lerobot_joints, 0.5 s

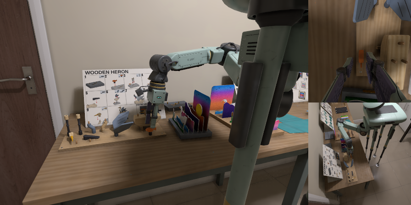R joints 24 108 -83 132 -74 75 14, 465 280 74, -2 14 -99, 100 9 0, 30. Torso joints 618. Base. Camera -156 398 364, 93 -19 -31, -20 -98 1
{"j1.pos": 23.6, "j2.pos": 107.5, "j3.pos": -83.0, "j4.pos": 132.4, "j5.pos": -74.2, "j6.pos": 75.3, "j7.pos": 14.1, "grip.pos": 25, "t1.pos": 617.9, "forward.pos": 0.0, "left.pos": 0.0, "turn_left.pos": 0.0}

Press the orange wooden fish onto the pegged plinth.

{"j1.pos": 21.9, "j2.pos": 106.0, "j3.pos": -87.9, "j4.pos": 131.9, "j5.pos": -78.2, "j6.pos": 73.3, "j7.pos": 14.5, "grip.pos": 25, "t1.pos": 617.9, "forward.pos": 0.0, "left.pos": 0.0, "turn_left.pos": 0.0}
